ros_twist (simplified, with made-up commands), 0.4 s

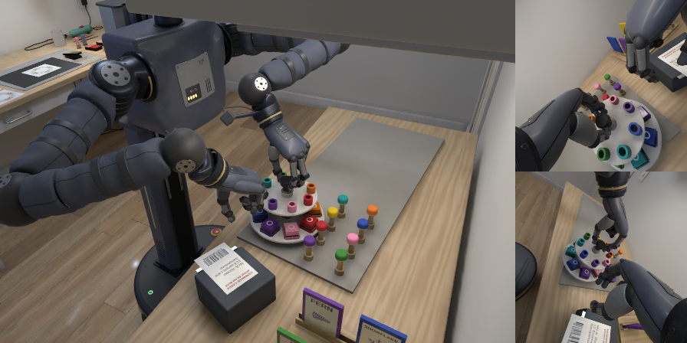R 444 -245 949, 0 0 -100, 38 93 0, 32, tips 15 23 124, 24 70 125, 7 71 125, -10 40 66, -21 39 59. L 458 -91 936, 3 0 -100, -98 18 -3, 24, tips 15 -27 124, 24 -66 126, 6 -66 125, -10 -43 56, -22 -42 51. Base. Camera 838 -717 1479, -49 66 -58, 82 57 -4

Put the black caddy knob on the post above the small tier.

right_twist: {linear: {x: 0.000, y: 0.000, z: 0.000}, angular: {x: 0.00, y: 0.00, z: 0.00}}
right_gripper: {position: 0.032}
right_thumb: {thumb_x: 0.000, thumb_y: 0.000, thumb_z: 0.000}
right_index: {index_x: 0.000, index_y: 0.000, index_z: 0.000}
right_middle: {middle_x: 0.000, middle_y: 0.000, middle_z: 0.000}
right_ring: {ring_x: 0.000, ring_y: 0.000, ring_z: 0.000}
right_little: {little_x: 0.000, little_y: 0.000, little_z: 0.000}
left_twist: {linear: {x: 0.002, y: 0.001, z: 0.000}, angular: {x: 0.01, y: 0.00, z: -0.73}}
left_gripper: {position: 0.009}
left_thumb: {thumb_x: 0.000, thumb_y: 0.000, thumb_z: 0.000}
left_index: {index_x: 0.000, index_y: 0.000, index_z: 0.000}
left_middle: {middle_x: 0.000, middle_y: 0.000, middle_z: 0.000}
left_ring: {ring_x: 0.000, ring_y: 0.000, ring_z: 0.000}
left_little: {little_x: 0.000, little_y: 0.000, little_z: 0.000}
cmd_vel: {linear: {x: 0.000, y: 0.000}, angular: {z: 0.000}}
